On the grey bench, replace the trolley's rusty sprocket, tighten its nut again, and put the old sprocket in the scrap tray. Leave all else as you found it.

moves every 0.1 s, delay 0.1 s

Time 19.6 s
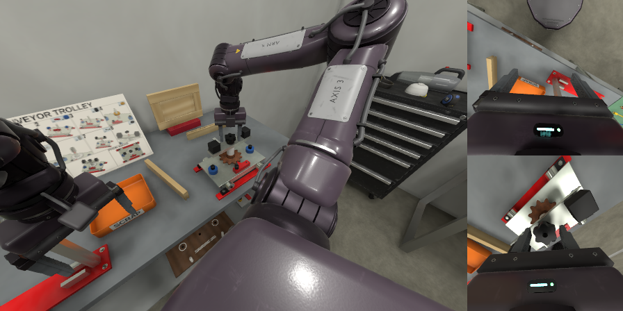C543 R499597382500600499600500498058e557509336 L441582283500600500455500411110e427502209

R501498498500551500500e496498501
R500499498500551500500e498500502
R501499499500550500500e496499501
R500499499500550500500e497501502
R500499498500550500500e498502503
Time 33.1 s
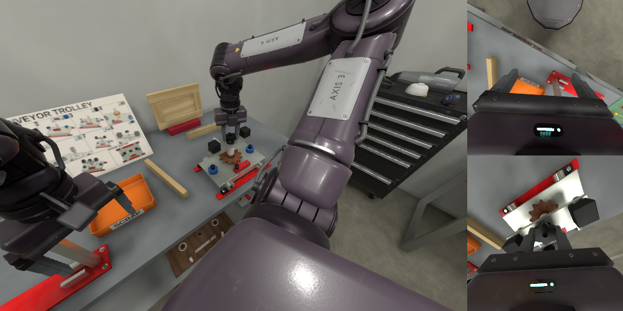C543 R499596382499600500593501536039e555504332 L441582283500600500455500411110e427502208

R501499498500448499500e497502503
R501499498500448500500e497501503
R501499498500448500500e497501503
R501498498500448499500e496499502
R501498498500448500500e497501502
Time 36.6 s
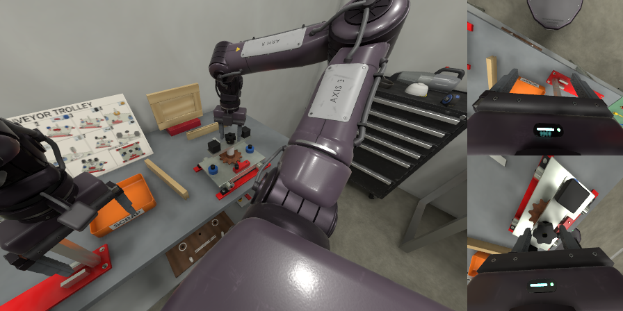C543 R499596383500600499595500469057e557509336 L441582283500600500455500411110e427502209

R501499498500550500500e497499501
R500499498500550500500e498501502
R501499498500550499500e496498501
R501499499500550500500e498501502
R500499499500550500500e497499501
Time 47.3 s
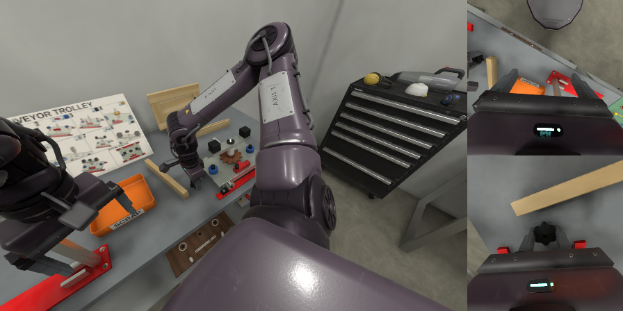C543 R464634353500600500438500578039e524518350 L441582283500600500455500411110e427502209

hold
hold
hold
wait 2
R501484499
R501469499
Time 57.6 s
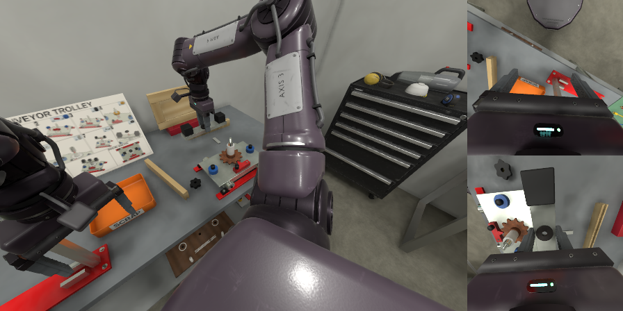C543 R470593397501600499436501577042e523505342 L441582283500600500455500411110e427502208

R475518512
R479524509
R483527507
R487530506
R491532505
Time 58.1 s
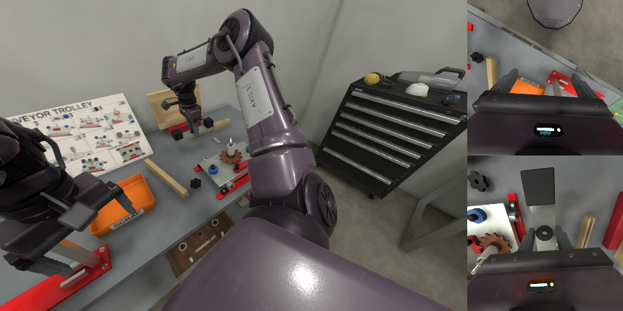C543 R456605403501600499436501577042e508514345 L441582283500600500455500411110e427502208

R496533503
R499532500
R501528498e495521509
R501524498
R501520498
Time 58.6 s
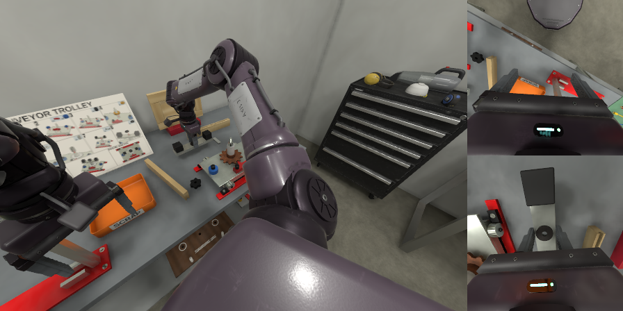C543 R453624405501600500436501577042e504525350 L441582283500600500455500411110e427502208

R501516498
R501511498
R501507498
R501503498
R501502498
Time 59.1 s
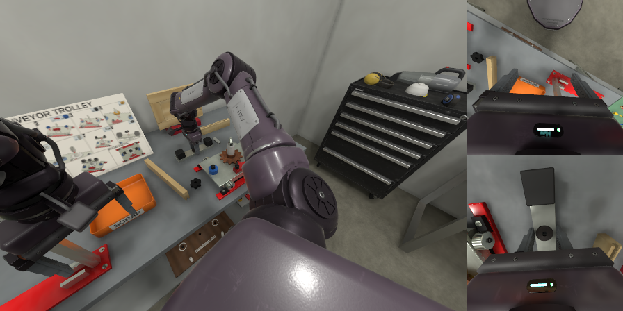C543 R453633405500600500436500577042e503530352 L441582283500600500455500411110e427502208

hold
hold
hold
hold
R501501499
R501501499500500500516
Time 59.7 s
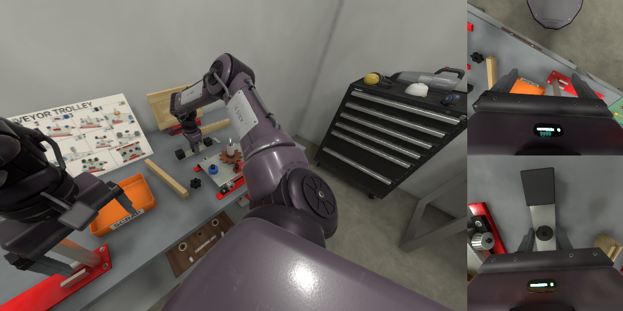C543 R453634405500600500436501577042e502531352 L441582283500600500455500411110e427502209

hold
hold
hold
hold
hold
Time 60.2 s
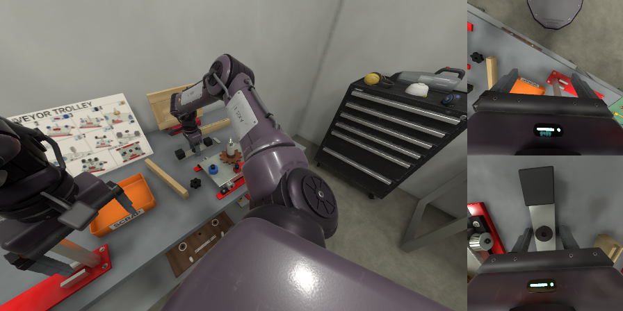C543 R453634405501600499436501577058e502531352 L441582283500600500455500411110e427502208

hold
hold
R501494499
R501488498
R500480498
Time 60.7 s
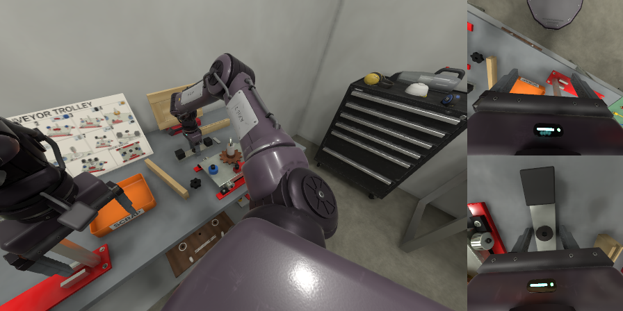C543 R453633405500600500436501577058e502530352 L441582283500600500455500411110e427502208

R500473498
R500464499
R501458499
R504455498
R508454495500500500497e505481491
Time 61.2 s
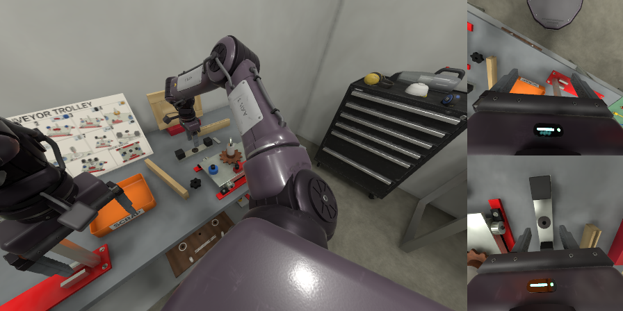C543 R453617405500600500436500577058e504521349 L441582283500600500455500411110e427502208

R517458490e515479492
R526463486e524478492
R531466483
R533469481500500499497
R536476480
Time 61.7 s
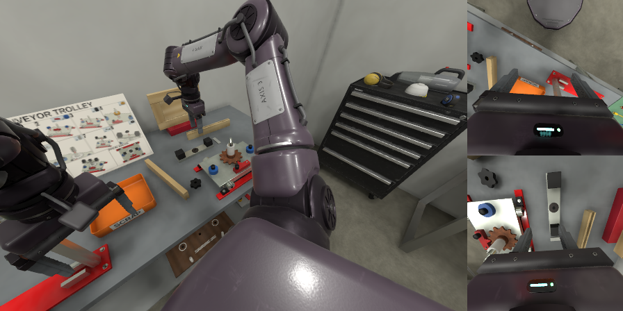C543 R463595400500600500436500577055e517508343 L441582283500600500455500411110e427502208

R539483479
R542491478
R543498477
R543502475e543504491
R541506476
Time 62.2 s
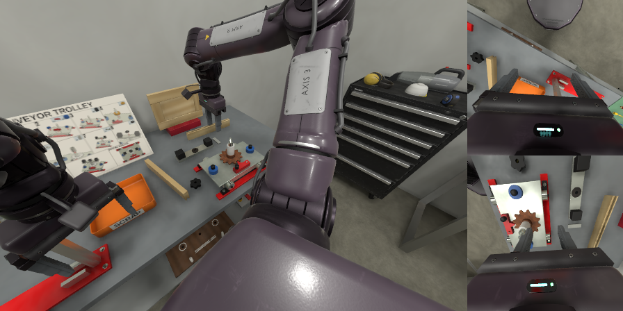C543 R485588389500600500436500577052e540502337 L441582283500600500455500411110e427502209

R531520483
R519534490
R508538495
R501535497
R500527498
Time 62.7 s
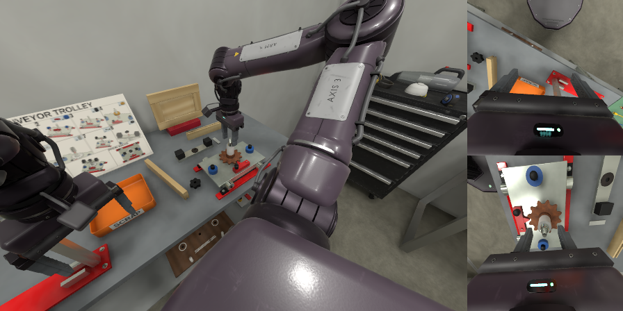C543 R499601382500600500436500577052e555509337 L440582283500600500455500411110e427502209

R501518498
R501510498
R501504499
hold
hold
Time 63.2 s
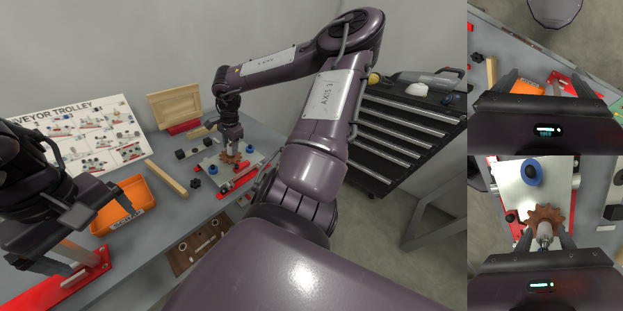C543 R499610382501600500436501577052e555513340 L441582283500600500455500411110e427502208

hold
hold
R501499498
hold
hold
hold
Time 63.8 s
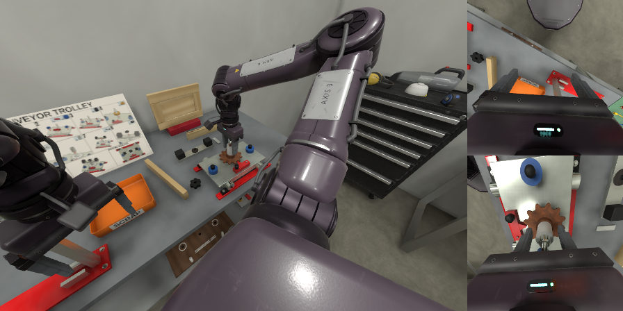C543 R499611382501600500436500577052e555513340 L441582283500600500455500411110e427502208

R501499498
R502499498500500500460
R502499498500500500460
R501499498500500500460
hold
R500499499500500500460
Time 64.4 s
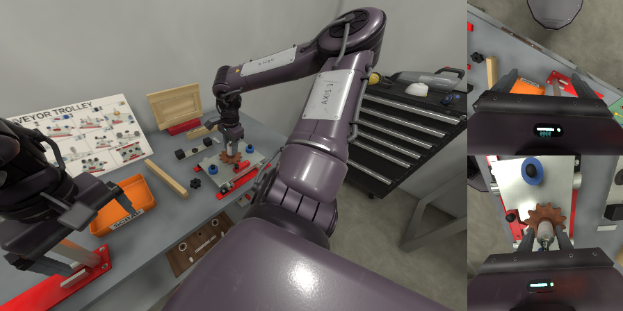C543 R499611382501600500436501577036e556513340 L441582283500600500455500411110e427502208

R500499499500500500468
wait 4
R501498498
R501497499
R501495499
R501495499
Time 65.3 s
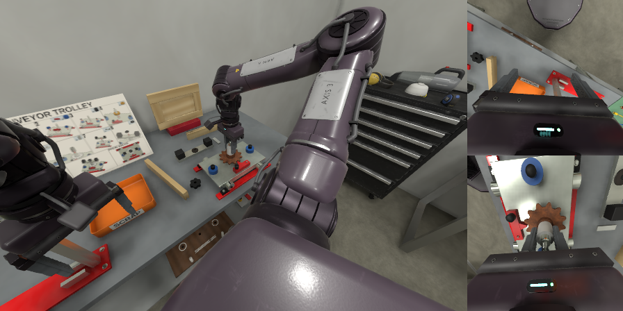C543 R499610382501600500436501577031e555513340 L441582283500600500455500411110e427502208

R501495499
R501496499
R501496499
hold
R501498499
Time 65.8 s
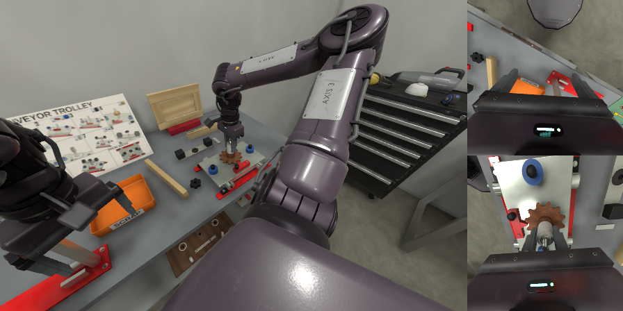C543 R499608382501600500436501577031e556512339 L441582283500600500455500411110e427502208

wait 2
R501496499
R501494499
R501490499
R501487499
R502484499
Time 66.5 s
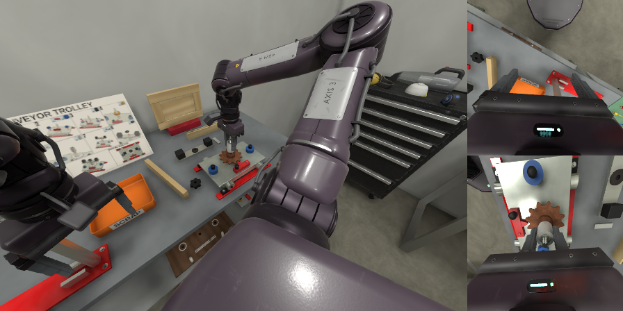C543 R499606382501600500436501577031e556511338 L441582283500600500455500411110e427502209

R502481499
R502480499
R502480499
R501480499
R501480499
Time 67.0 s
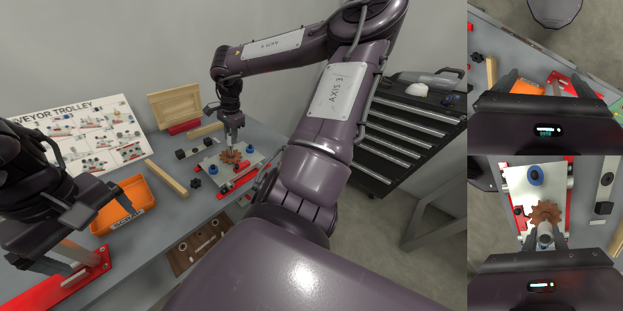C543 R500597382500600499436501577031e556507335 L441582283500600500455500411110e427502209

R500482498
R500484498
R500487498
R500491498
R500495499
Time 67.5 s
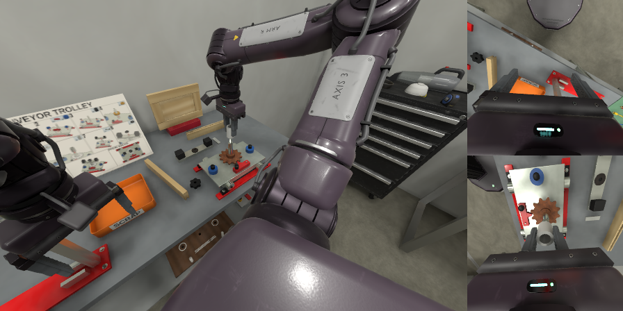C543 R499588382501600500436501577031e555503331 L440582283500600500455500411110e427502209

hold
hold
hold
R497499497
R492500495
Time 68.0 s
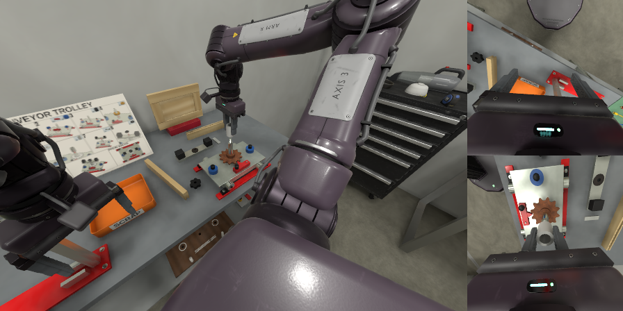C543 R499587382501600500436501577031e554503331 L441582283500600500455500411110e427502208

R486500494
R480500493
R473501491
R467502489
R461502487
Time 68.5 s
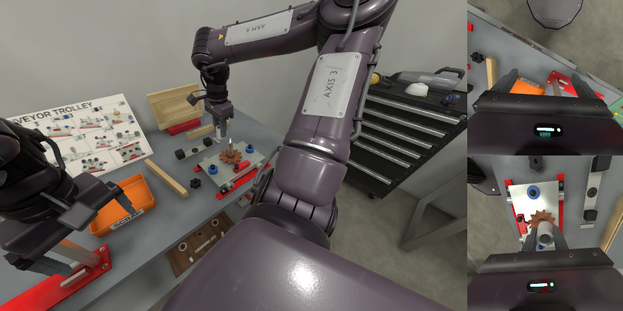C543 R490587379501600500436501577031e549502334 L440582283500600500455500411110e427502209

R457502485
R456502484
R456502485e469504511
R457506486e468509513
R460512488e467510511
